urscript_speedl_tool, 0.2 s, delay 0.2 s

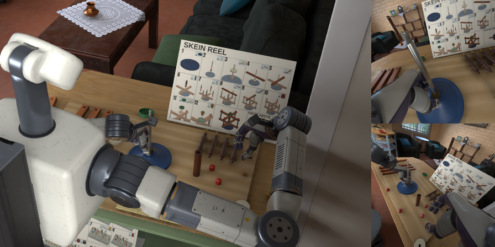R 219 997 1091, -33 94 -8, -25 0 97, 30, tips 14 24 125, 24 69 126, 7 69 125, -10 40 66, -22 39 59. L -60 1149 1250, 37 93 0, 0 0 -100, 10, tips 15 -28 124, 15 -63 126, 6 -44 74, -9 -40 65, -21 -39 59. Base. Camera 1928, 4 64 77, 100 -6 0

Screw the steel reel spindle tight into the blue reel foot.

speedl(in_tool([0.000, 0.000, 0.000, 0.00, 0.00, 0.00]), a=5) # right
rq_move(175) # right
set_thumb([0.000, 0.000, 0.000]) # right
set_index([0.000, 0.000, 0.000]) # right
set_middle([0.000, 0.000, 0.000]) # right
set_ring([0.000, 0.000, 0.000]) # right
set_little([0.000, 0.000, 0.000]) # right
speedl(in_tool([-0.002, 0.000, 0.004, -0.73, -0.04, 1.73]), a=5) # left
rq_move(255) # left
set_thumb([0.000, 0.000, 0.000]) # left
set_index([0.000, 0.000, 0.000]) # left
set_middle([0.000, -0.001, -0.013]) # left
set_ring([0.001, 0.001, -0.014]) # left
set_little([0.003, -0.003, -0.007]) # left
set_base([0.000, 0.000, 0.00])
